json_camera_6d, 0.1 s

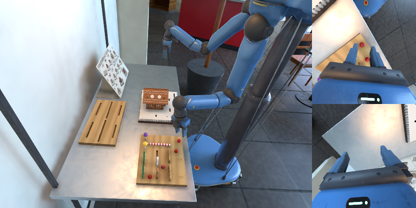R 85 -412 1470, -7 76 65, -33 59 -73, 94. L 144 163 1021, 12 75 65, 70 40 -59, 38. Base. Camera 872, 7 -76 -65
{"right": {"position": [0.085, -0.412, 1.470], "rotation": [0.940, 0.267, -0.210, -0.333, 0.594, -0.732], "gripper": 0.094}, "left": {"position": [0.144, 0.163, 1.021], "rotation": [0.703, -0.524, 0.481, 0.701, 0.401, -0.589], "gripper": 0.038}, "base": [0.000, 0.000, 0.000]}

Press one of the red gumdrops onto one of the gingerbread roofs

{"right": {"position": [0.085, -0.412, 1.470], "rotation": [0.940, 0.267, -0.210, -0.333, 0.594, -0.732], "gripper": 0.094}, "left": {"position": [0.143, 0.168, 1.017], "rotation": [0.589, -0.611, 0.529, 0.803, 0.364, -0.472], "gripper": 0.038}, "base": [0.000, 0.000, 0.000]}
